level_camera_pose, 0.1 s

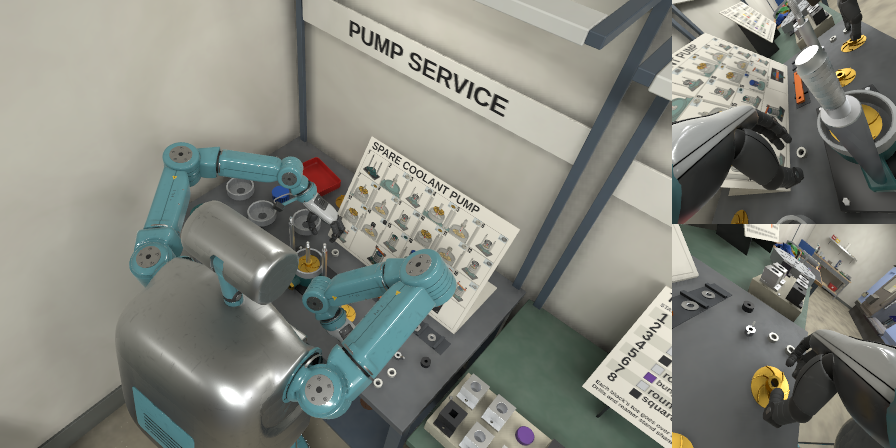R 85 1215 603, 11 99 9, 61 0 -79, 25, tips 17 19 107, 17 74 107, 6 43 74. L -6 1156 952, -1 100 0, -94 0 34, 40, tips 15 -20 124, 24 -75 125, 6 -75 125. Base. Camera 1240, 2 76 65, 100 -3 0
R521804401511599509561500421025t500500500i500500500m500500500 L498789488499600500406500534040t500500500i500500500m500500500 B500500500

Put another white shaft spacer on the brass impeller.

Rm500500499 L503793487500600500413500549040
